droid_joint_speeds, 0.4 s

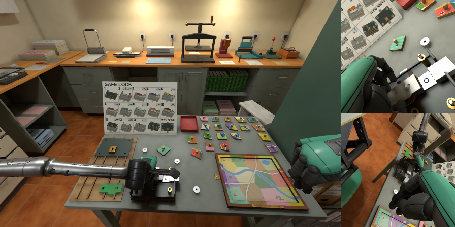R joints 5 59 18 129 107 -102 -49, 296 -261 1082, 0 0 -100, -3 100 0, 0, tips 15 59 118, 22 44 122, 5 40 120, -10 42 57, -21 42 51. L joints 69 49 -103 120 21 -72 94, 413 117 849, 0 0 -100, -100 -7 0, 22, tips 16 -21 107, 17 -72 108, 6 -44 74, -10 -40 66, -21 -39 59. Torso joints 326. Base. Head 6 34. Camera 110 9 1397, 80 9 -60, 11 -99 -1

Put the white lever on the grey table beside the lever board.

[0.00, 0.00, 0.00, 0.00, 0.00, 0.00, 0.00, 1.00, 0.000, 0.000, 0.000, 0.000, 0.000, 0.000, 0.000, 0.000, 0.000, 0.000, 0.000, 0.000, 0.000, 0.000, 0.000, -0.02, -0.02, 0.00, -0.02, -0.02, 0.01, 0.01, 0.77, 0.000, 0.000, 0.000, 0.000, 0.000, 0.000, 0.000, 0.000, 0.000, 0.000, 0.000, 0.000, 0.000, 0.000, 0.000, 0.000, 0.000, 0.000, 0.000, 0.00, 0.00]
